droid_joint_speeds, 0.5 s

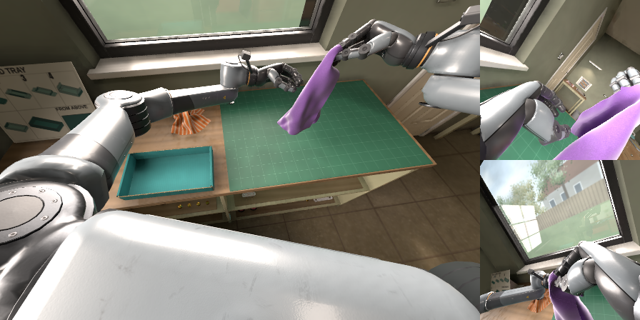R joints 106 92 -121 109 27 36 132, 571 -150 1212, -17 89 -42, 95 26 17, 0, tips 13 43 123, 24 48 124, 6 46 124, -13 48 121. L joints 64 38 -77 65 0 39 151, 635 -86 1074, -44 -87 -21, -89 46 -5, 25, tips 17 -26 124, 25 -68 125, 6 -68 124, -14 -68 121. Torso joints 682. Base. Head 10 60. Camera 116 12 1420, 49 9 -87, 17 -98 0

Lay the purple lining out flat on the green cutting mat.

[0.00, 0.00, 0.00, 0.00, 0.00, 0.00, 0.00, 1.00, 0.000, 0.000, 0.000, 0.000, 0.000, 0.000, 0.000, 0.000, 0.000, 0.000, 0.000, 0.000, -0.03, -0.05, 0.01, 0.13, -0.02, -0.17, -0.02, 0.73, 0.000, 0.000, 0.000, 0.000, 0.000, 0.000, 0.000, 0.000, 0.000, 0.000, 0.000, 0.000, 0.000, 0.000, 0.000, 0.000, 0.00, 0.00]
